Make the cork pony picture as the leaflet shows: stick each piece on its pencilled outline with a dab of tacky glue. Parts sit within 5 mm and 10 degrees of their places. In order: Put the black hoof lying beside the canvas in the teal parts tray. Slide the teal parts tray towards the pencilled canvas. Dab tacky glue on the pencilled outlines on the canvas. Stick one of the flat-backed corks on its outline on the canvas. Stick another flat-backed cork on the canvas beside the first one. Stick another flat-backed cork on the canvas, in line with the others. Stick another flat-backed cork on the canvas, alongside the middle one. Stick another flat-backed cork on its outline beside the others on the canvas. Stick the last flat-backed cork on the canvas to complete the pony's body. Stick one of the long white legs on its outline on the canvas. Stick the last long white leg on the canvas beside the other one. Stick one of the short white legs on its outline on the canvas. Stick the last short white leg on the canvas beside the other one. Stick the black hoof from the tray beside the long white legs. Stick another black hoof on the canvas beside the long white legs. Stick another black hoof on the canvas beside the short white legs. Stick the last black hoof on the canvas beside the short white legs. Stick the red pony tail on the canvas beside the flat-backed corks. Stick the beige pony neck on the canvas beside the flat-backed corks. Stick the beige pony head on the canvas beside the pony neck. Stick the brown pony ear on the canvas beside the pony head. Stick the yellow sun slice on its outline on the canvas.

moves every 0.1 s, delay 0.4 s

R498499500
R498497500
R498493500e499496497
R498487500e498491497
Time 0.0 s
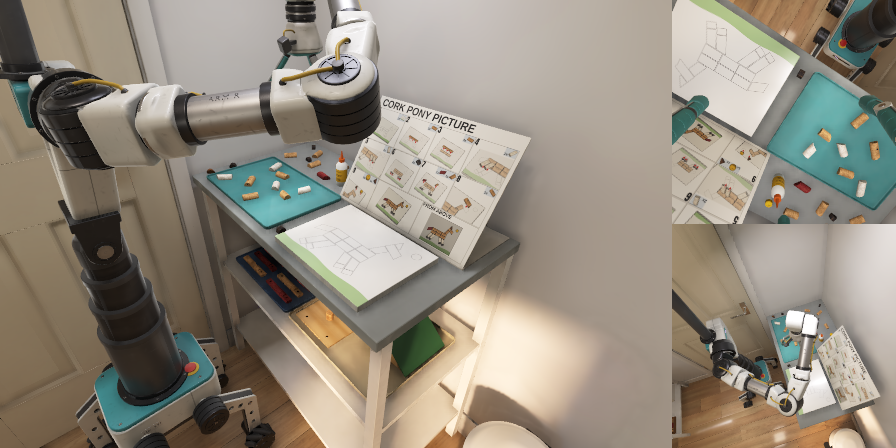C533 R484569460500600501437500578175t500404700i583548700m417548700e501536383

R498481500e496483495
R497475500e496478496
R497470500e496473496
R498465500500500499500e496471497
R499465500e496470497
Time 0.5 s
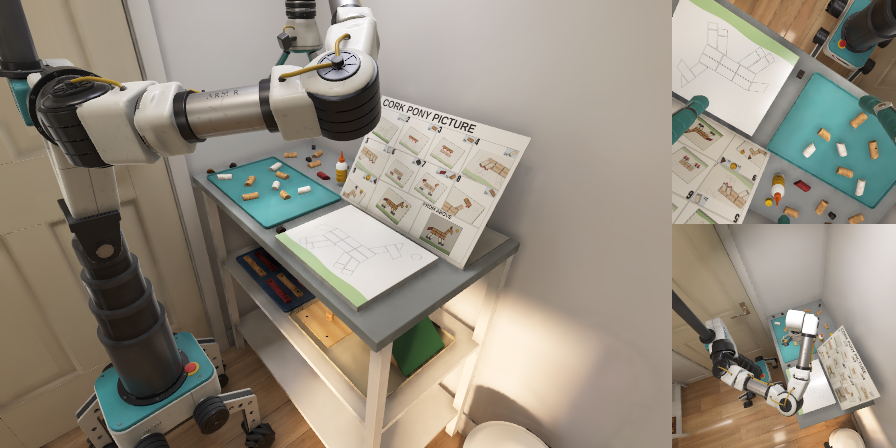C533 R484567460500600501437500578175t500404700i583548700m417548700e501535383

R499465500e496469497
R498467500e497469496
R499468501e497470496
R499469501e498470496
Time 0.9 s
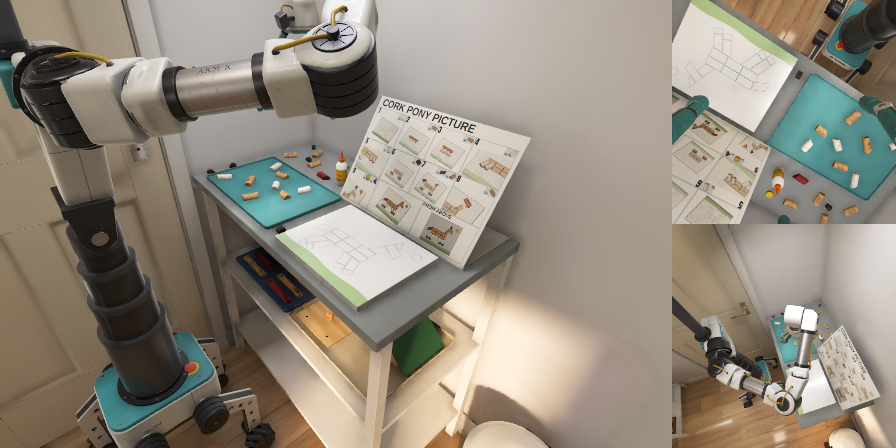C533 R484558460500600501437500577175t500404700i583548700m417548700e499527383

R499469501e498471496
R498469500e498471496
R498468500e498471496
R498472500e499474496
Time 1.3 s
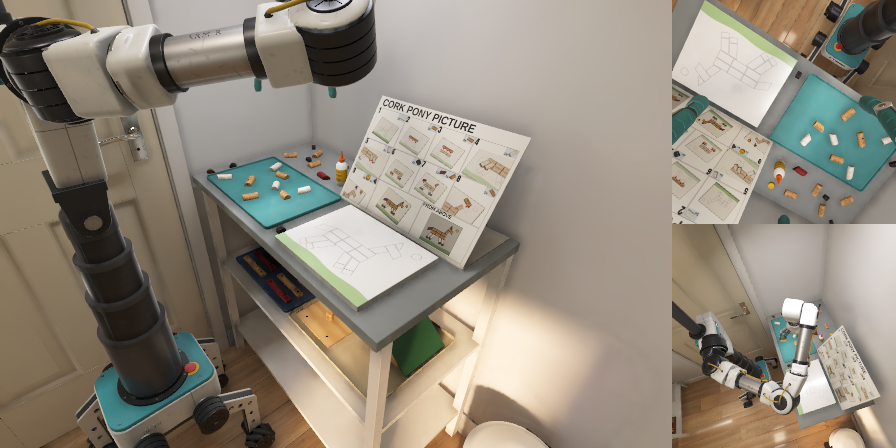C533 R484548460501600501437500577175t500404700i583548700m417548700e498516383

R498472501e499474497
R498470501e499473497
R498470501e499474497
R498474500e499477497
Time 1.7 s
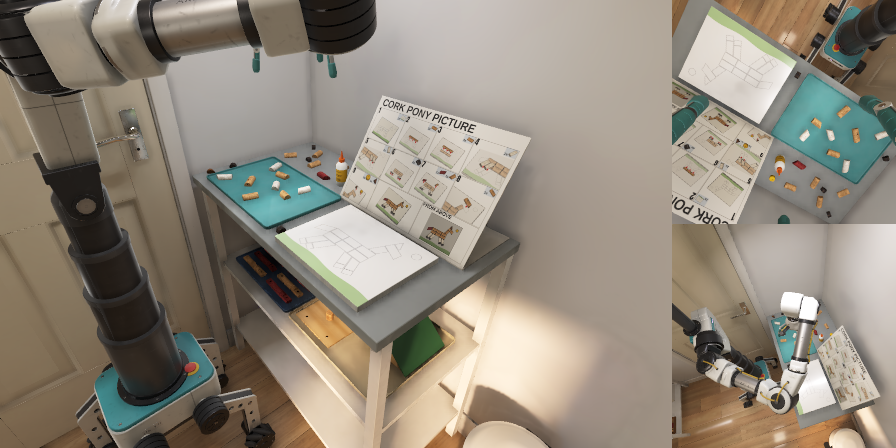C533 R484537460501600501437500577175t500404700i583548700m417548700e497504383

R498478500e500480497
R499476500e500478496
R498472500e500474497
R498469500e500471496
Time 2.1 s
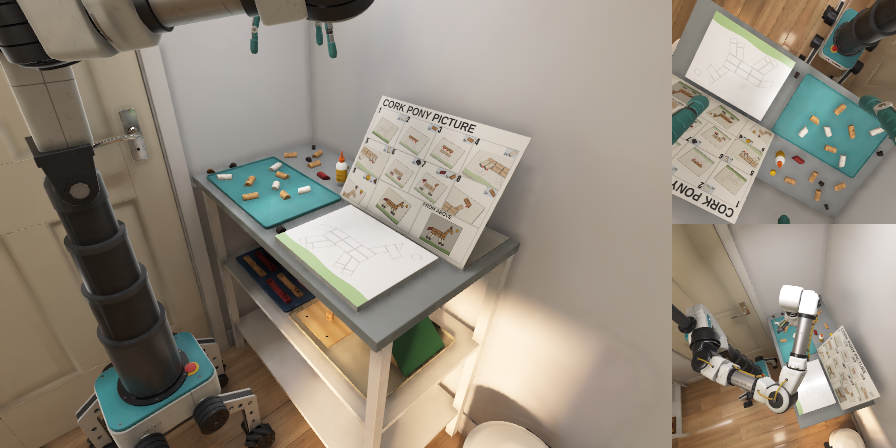C533 R484529460501600501437500577175t500404700i583548700m417548700e497498383

R498469500500500500500e500471496
R498470501e500471496
R498473501e500473496
R498477501e500477495
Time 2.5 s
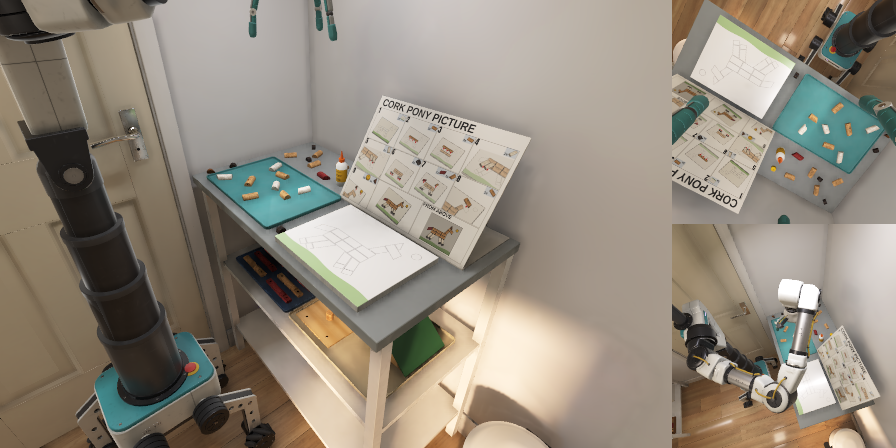C533 R484522460501600501437500577175t500404700i583548700m417548700e497490383

R498483500e500484495
Re500492495
hold
hold
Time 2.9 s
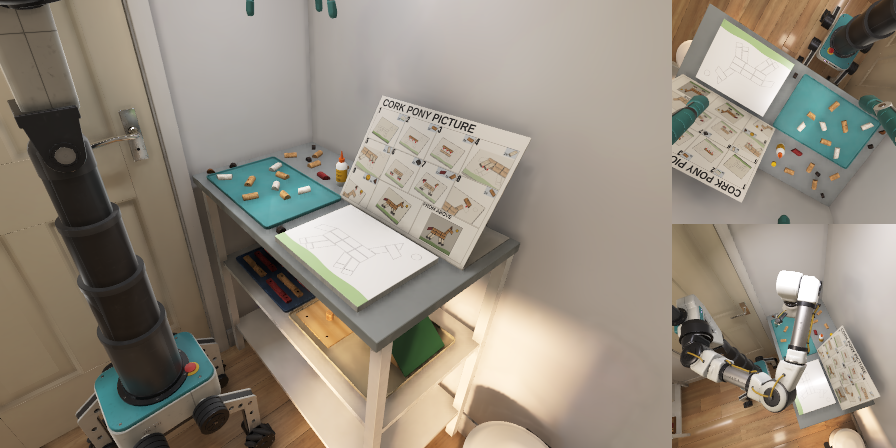C533 R484512460501600501437500577175t500404700i583548700m417548700e497479383

hold
B502497503
B510488513
B519476526
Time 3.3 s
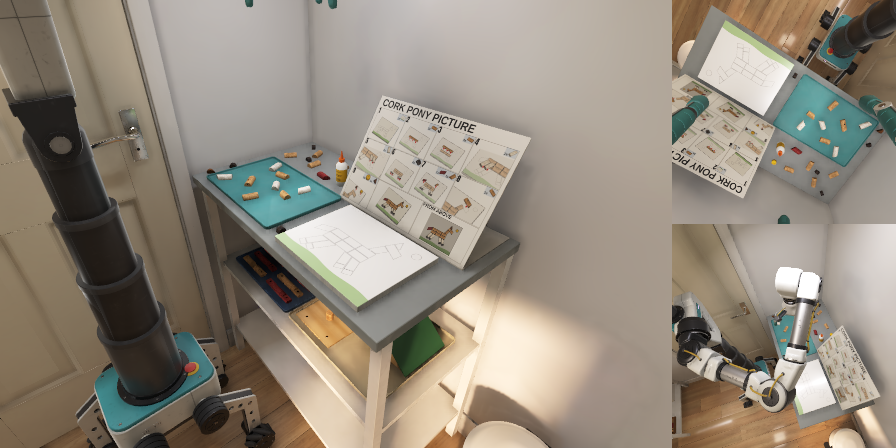C533 R484510460501600501437500577175t500404700i583548700m417548700e497476382

B526468535
B526467536
B521475528
B510488514
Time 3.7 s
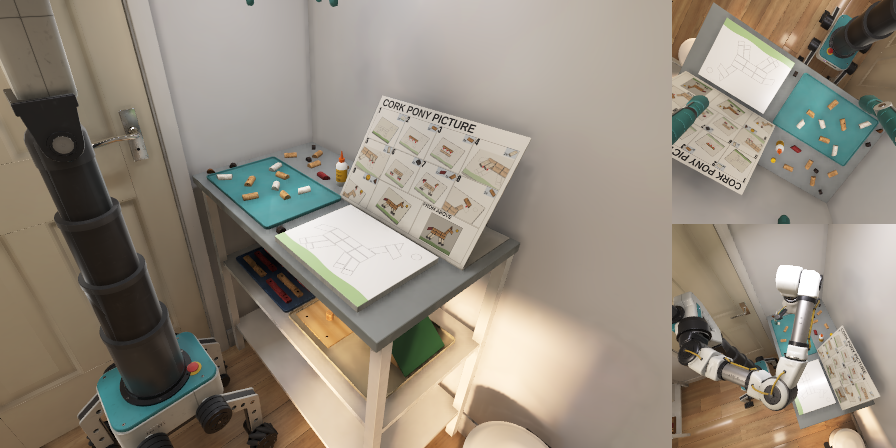C533 R486509464501600501434500575175t500404700i583548700m417548700e504476385

hold
hold
hold
hold
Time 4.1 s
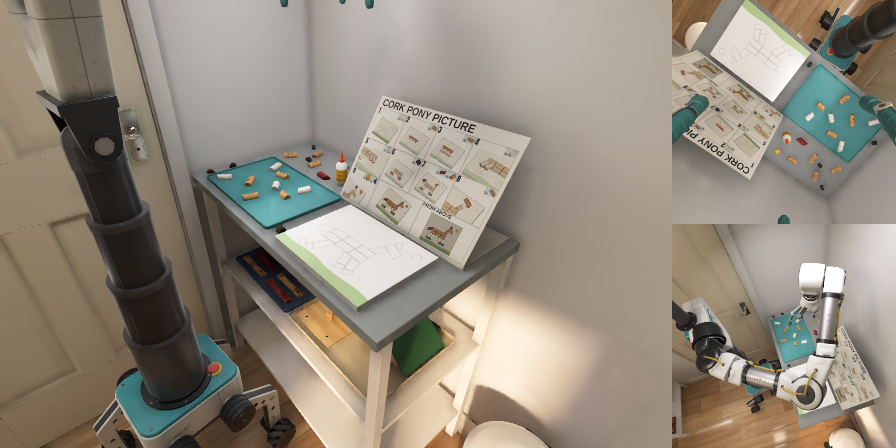C533 R501511469500600501429499570175t500404700i583548700m417548700e519477392

hold
hold
hold
hold
